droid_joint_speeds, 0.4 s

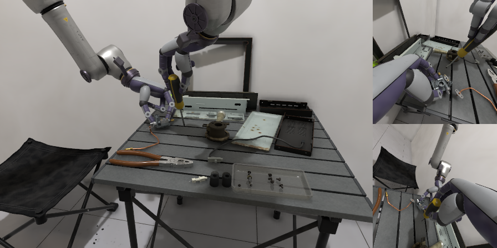R joints 6 71 93 -107 -30 12, 575 -41 148, 17 18 -97, 2 98 18, 15, tips 14 35 136, 24 69 138, 5 64 136, -11 28 71. L joints 17 95 62 -112 -35 83, 601 62 23, -30 -55 -78, -88 48 0, 30, tips 17 -29 136, 24 -73 137, 5 -79 137, -11 -28 70. Camera 145 -487 320, 66 63 -40, 69 -72 -1

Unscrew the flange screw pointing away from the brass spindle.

[0.08, 0.08, -0.01, -0.11, -0.09, -0.70, 0.99, 0.000, 0.000, 0.000, 0.000, 0.000, 0.000, 0.000, 0.000, 0.000, 0.000, 0.000, 0.000, 0.00, 0.00, 0.00, 0.00, 0.00, 0.00, 0.86, 0.000, 0.000, 0.000, 0.000, -0.002, 0.000, 0.000, 0.000, 0.002, 0.000, 0.000, 0.000]
